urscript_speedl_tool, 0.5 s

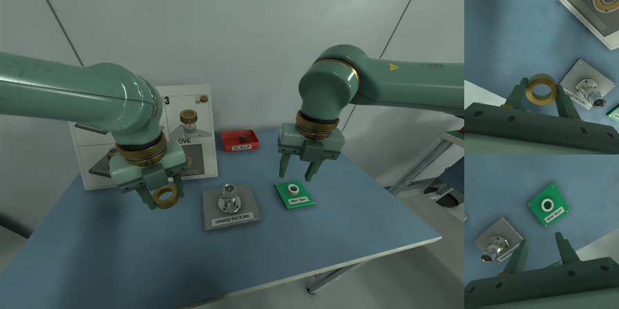R 152 272 258, -1 100 0, 98 1 -21, 50. L -143 285 201, -1 100 -1, 86 1 51, 49. Base. Camera 402, 0 64 77, 100 0 0

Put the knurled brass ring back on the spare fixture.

speedl(in_tool([0.050, 0.188, -0.003, 0.00, -0.01, 0.16]), a=5) # right
rq_move(139) # right
speedl(in_tool([-0.041, 0.212, 0.004, 0.00, 0.00, 0.00]), a=5) # left
rq_move(164) # left
set_base([0.000, 0.000, 0.000])
